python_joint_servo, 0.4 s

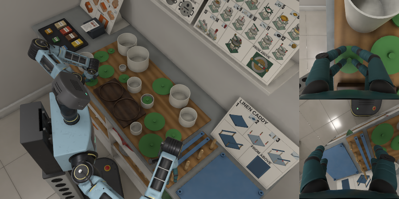R joints 102 61 -81 112 -77 106 143, 420 -249 275, 0 0 -100, 0 100 0, 112, tips 19 -66 131, 19 66 131, -19 66 131, -19 -66 131. L joints 71 130 -108 137 -128 74 43, 143 528 44, -16 37 -91, 91 41 0, 10, tips 19 12 131, 19 -14 131, -19 -14 131, -19 14 131. Torso joints 680. Base. Camera 189 -650 1492, 17 53 -83, 97 -25 4
right.servo_j([1.785, 1.072, -1.413, 1.951, -1.340, 1.852, 2.491])
right.gripper.move(0.112)
right.move_thumb(0.019, -0.066, 0.131)
right.move_index(0.019, 0.066, 0.131)
right.move_middle(-0.019, 0.066, 0.131)
right.move_ring(-0.019, -0.066, 0.131)
left.servo_j([1.234, 2.263, -1.886, 2.396, -2.226, 1.290, 0.750])
left.gripper.move(0.010)
left.move_thumb(0.019, 0.012, 0.131)
left.move_index(0.019, -0.014, 0.131)
left.move_middle(-0.019, -0.014, 0.131)
left.move_ring(-0.019, 0.014, 0.131)
torso.move(0.680)
base.move(0.000, 0.000, 0.000)

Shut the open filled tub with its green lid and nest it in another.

left.gripper.move(0.000)
left.move_thumb(0.019, 0.004, 0.131)
left.move_index(0.019, -0.006, 0.131)
left.move_middle(-0.019, -0.012, 0.131)
